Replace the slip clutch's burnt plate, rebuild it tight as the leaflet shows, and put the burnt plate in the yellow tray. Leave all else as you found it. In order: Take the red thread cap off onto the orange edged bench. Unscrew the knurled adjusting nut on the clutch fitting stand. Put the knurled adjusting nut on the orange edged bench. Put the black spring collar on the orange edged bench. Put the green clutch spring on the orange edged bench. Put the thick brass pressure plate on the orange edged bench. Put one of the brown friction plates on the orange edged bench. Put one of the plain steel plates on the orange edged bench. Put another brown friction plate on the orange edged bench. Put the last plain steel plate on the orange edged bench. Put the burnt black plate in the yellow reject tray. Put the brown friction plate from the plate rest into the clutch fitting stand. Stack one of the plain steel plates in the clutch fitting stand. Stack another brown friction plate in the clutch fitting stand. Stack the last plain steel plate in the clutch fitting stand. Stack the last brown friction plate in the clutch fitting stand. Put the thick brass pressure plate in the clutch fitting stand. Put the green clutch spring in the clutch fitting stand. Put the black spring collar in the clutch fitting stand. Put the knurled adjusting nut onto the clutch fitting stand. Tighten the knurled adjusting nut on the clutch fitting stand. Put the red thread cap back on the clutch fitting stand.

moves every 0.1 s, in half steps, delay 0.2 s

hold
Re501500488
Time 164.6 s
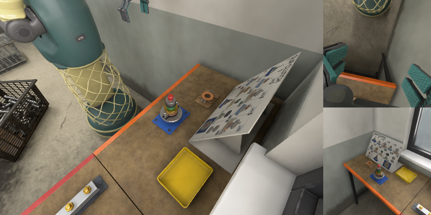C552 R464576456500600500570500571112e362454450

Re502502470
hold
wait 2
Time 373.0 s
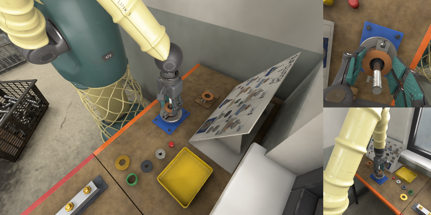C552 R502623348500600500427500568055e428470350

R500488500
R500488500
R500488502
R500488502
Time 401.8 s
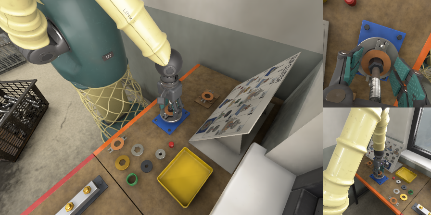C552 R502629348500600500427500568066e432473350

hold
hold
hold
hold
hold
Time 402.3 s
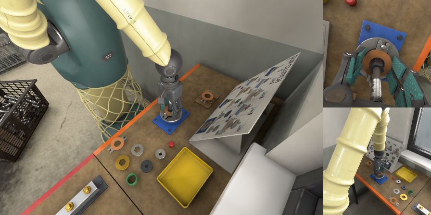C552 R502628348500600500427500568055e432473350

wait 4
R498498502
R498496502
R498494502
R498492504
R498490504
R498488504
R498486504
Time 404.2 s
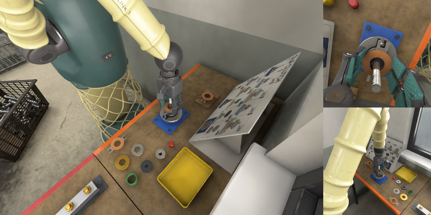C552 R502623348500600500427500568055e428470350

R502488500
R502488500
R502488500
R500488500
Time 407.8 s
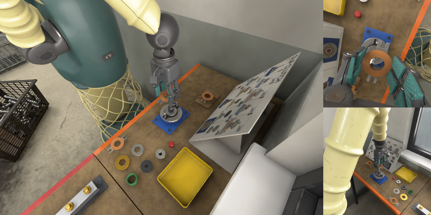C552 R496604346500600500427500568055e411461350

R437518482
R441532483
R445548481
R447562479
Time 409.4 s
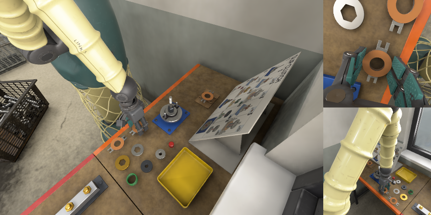C552 R465641335500600500427500568055e422471341

hold
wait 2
R500502500
hold
R502502502
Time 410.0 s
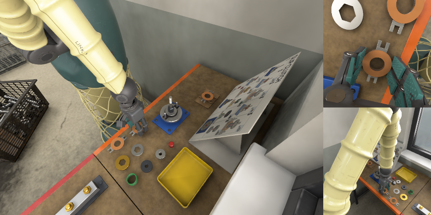C552 R465642335500600500427500568055e423472340

hold
R502502500
hold
R500502500
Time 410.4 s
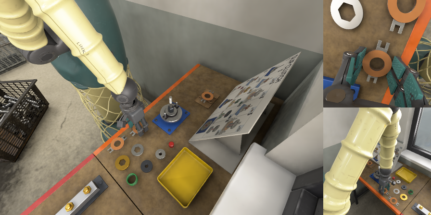C552 R465643335500600500427500568055e424472340

hold
R500502502
R500500500
hold
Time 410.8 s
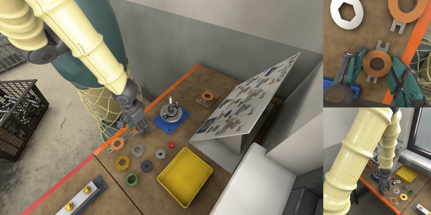C552 R465643335500600500427500568055e424472341

hold
hold
hold
hold
R500500502500500500514
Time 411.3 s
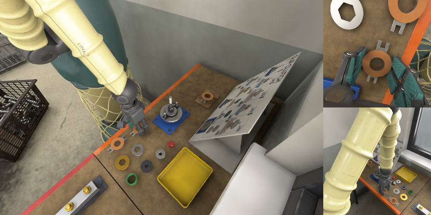C552 R465643335500600500427500568055e424472340

R500500502500500500513
hold
hold
hold
hold
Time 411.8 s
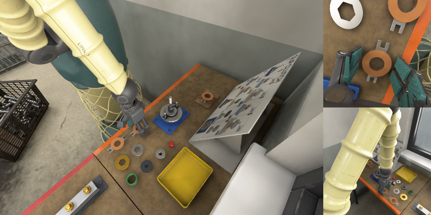C552 R465643335500600500427500568068e424472341

R500498500
R500496500
hold
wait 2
R502490500
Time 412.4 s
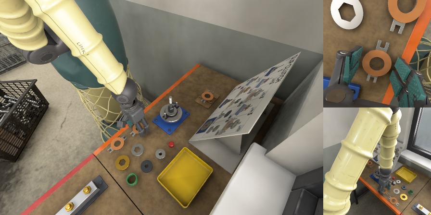C552 R465643335500600500427500568068e423472341

R502480500
R502464502
R502452502
R504446500
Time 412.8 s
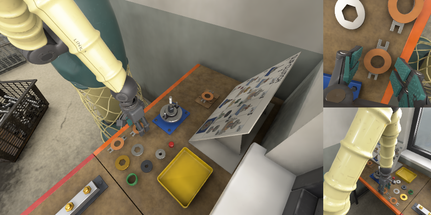C552 R465638335500600500427500568069e419470341

R510444503500500500503
R523440509500500500503
R537438514500500500495
R549436517
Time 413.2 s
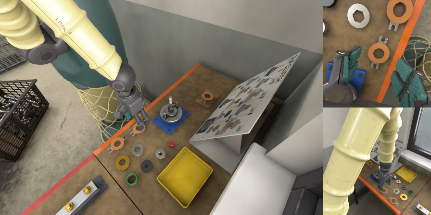C552 R468626336500600500427501568072e408464343

R555434517
R555434519
R555436521
R557448521
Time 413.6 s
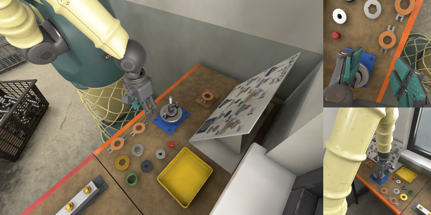C552 R478613339500600499427501568066e404461346

R559462519502500500503
R561478522
R563488524
R555498521500500500495
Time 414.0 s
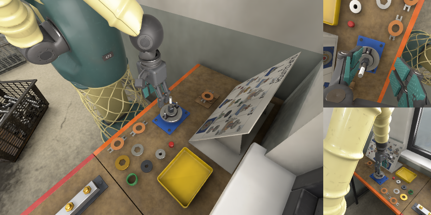C552 R491602344500600500427500568069e405459349

R543508519
R525520510
R512528503
R504532500
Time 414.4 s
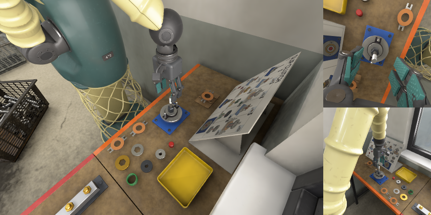C552 R501603348499600500427499568065e413462351

R502536500
R500536498
R500536498
R500536500
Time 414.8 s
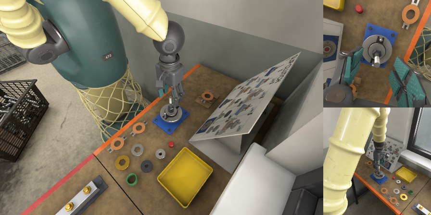C552 R502610348500600500427500568065e419465350

R500534502
R500534502
R500536502
R500534500
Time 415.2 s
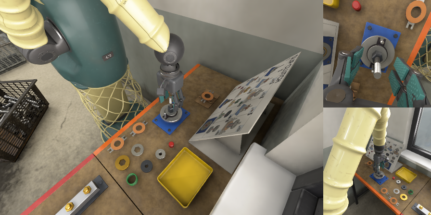C552 R503618348500600500427500568065e424468350

R500530500
R500524500
R500514500
R500506500
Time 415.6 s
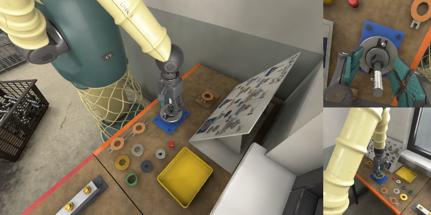C552 R503625348500600500427500568065e430471349

hold
hold
hold
R500502500500500500503
R498504500500500500497
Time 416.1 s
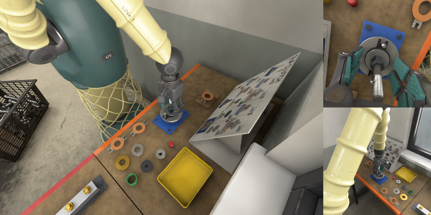C552 R503627348500600500427500568065e431472349

R498508500
R498510502
R500510502
R500508500
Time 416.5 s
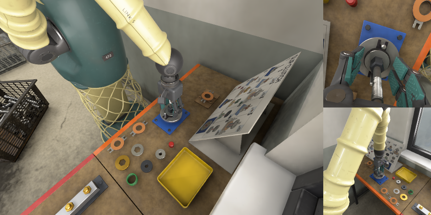C552 R502628348500600500427500568062e432473349

hold
hold
R500500502500500500483
hold
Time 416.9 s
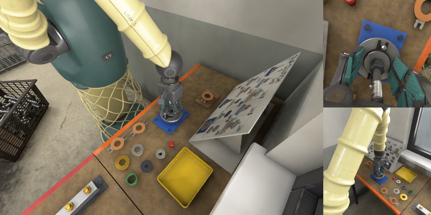C552 R502629348500600500427500568062e433474349

hold
hold
hold
hold
hold
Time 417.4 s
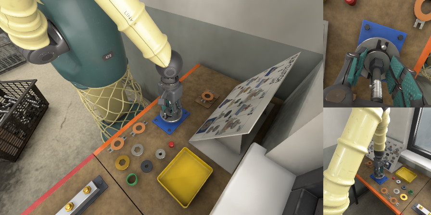C552 R502629348500600500427500568050e433474349

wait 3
R500498500
hold
R500494500
R500492500
R500490500
R500490500
R500488500
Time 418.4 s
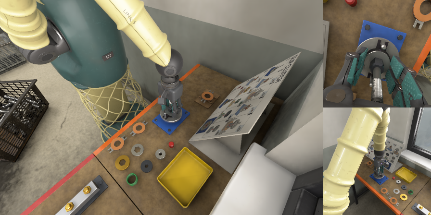C552 R502628348500600500427500568050e432473349

R500486502
R500486502
R500488500
R500488500
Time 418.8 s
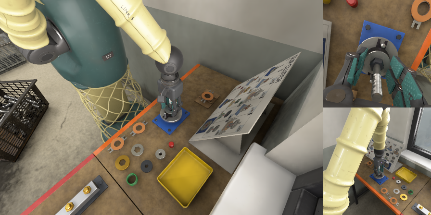C552 R502625348500600500427500568050e430472349

R500488502
R500488502
R500488502
R500488502
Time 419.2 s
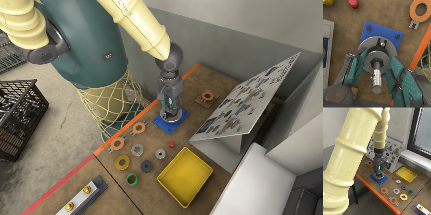C552 R502623348500600500427500568050e428470349

R500488502
R500488500
R498488500
R498488500
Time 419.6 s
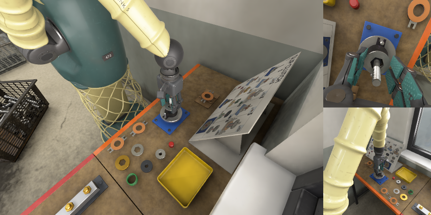C552 R502621348500600500427500568050e427470350

R500488500
R500490500
R500490500
R500488502
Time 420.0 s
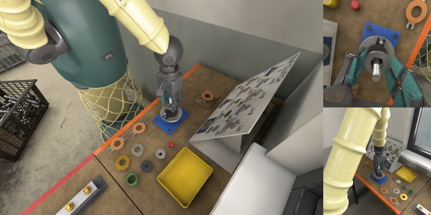C552 R502618348500600500427500568050e425468350

R502488502
R502488500
R500488500
R500488500
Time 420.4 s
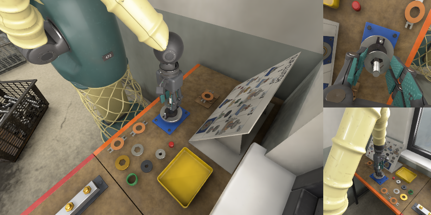C552 R502616348500600500427500568050e423467350

R500488500
R502488500
R502488500
R500488500
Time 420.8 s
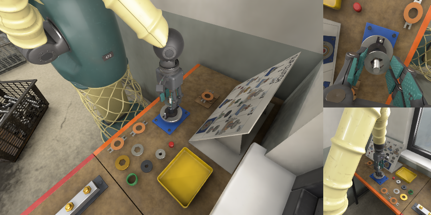C552 R502613348500600500427500568050e422466350

R498488500
R498488502
R500490502
R502490500
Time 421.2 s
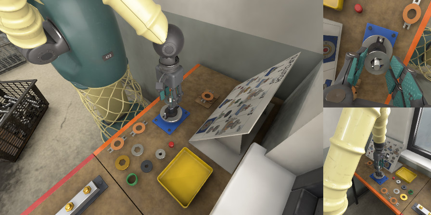C552 R502611348500600500427500568050e420466350

R502488500
R500488500
R500486500
R500486500
